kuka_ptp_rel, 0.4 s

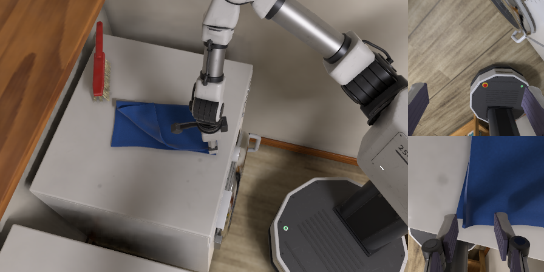R joints 139 47 124 -79 -36 66, 393 -414 41, -6 1 -100, -39 -92 1, 40. L joints 128 0 66 0 -61 0, 680 246 209, 0 0 -100, 0 -100 0, 96. Torso joints 685. Camera 667 10 1139, -22 -37 -90, -86 51 0

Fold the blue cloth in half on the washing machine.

R: PTP_REL {A1 9.01, A2 2.11, A3 1.80, A4 4.89, A5 -7.39, A6 -3.49}
R: GRIP(50.2)
